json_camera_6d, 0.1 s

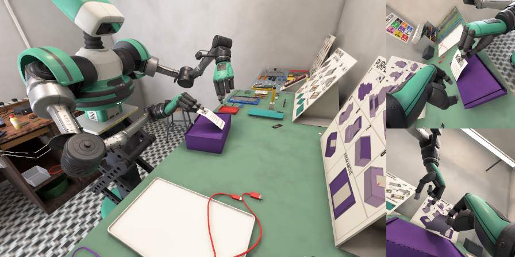R 29 -77 666, 91 39 -13, 23 -75 -62, 0, tips 15 40 124, 17 50 125, 6 45 63, -10 43 56, -22 42 51. L 118 -124 703, 21 87 45, 26 -49 83, 18, tips 15 -24 124, 16 -69 126, 6 -43 74, -10 -40 66, -22 -39 60. Base. Camera 395, -8 -87 -49
{"right": {"position": [0.029, -0.077, 0.666], "rotation": [0.336, -0.533, 0.776, 0.232, -0.752, -0.617], "gripper": 0.000, "thumb": [0.015, 0.040, 0.124], "index": [0.017, 0.050, 0.125], "middle": [0.006, 0.045, 0.063], "ring": [-0.010, 0.043, 0.056], "little": [-0.022, 0.042, 0.051]}, "left": {"position": [0.118, -0.124, 0.703], "rotation": [-0.943, 0.061, 0.326, 0.256, -0.492, 0.832], "gripper": 0.018, "thumb": [0.015, -0.024, 0.124], "index": [0.016, -0.069, 0.126], "middle": [0.006, -0.043, 0.074], "ring": [-0.010, -0.040, 0.066], "little": [-0.022, -0.039, 0.060]}, "base": [0.000, 0.000, 0.000]}

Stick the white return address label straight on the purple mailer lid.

{"right": {"position": [0.026, -0.071, 0.675], "rotation": [0.351, -0.615, 0.706, 0.187, -0.693, -0.697], "gripper": 0.000, "thumb": [0.018, 0.060, 0.116], "index": [0.021, 0.029, 0.116], "middle": [0.006, 0.045, 0.063], "ring": [-0.010, 0.043, 0.056], "little": [-0.021, 0.041, 0.051]}, "left": {"position": [0.118, -0.124, 0.703], "rotation": [-0.943, 0.061, 0.326, 0.256, -0.492, 0.832], "gripper": 0.018, "thumb": [0.015, -0.024, 0.124], "index": [0.015, -0.070, 0.126], "middle": [0.006, -0.043, 0.074], "ring": [-0.010, -0.040, 0.067], "little": [-0.021, -0.040, 0.060]}, "base": [0.000, 0.000, 0.000]}
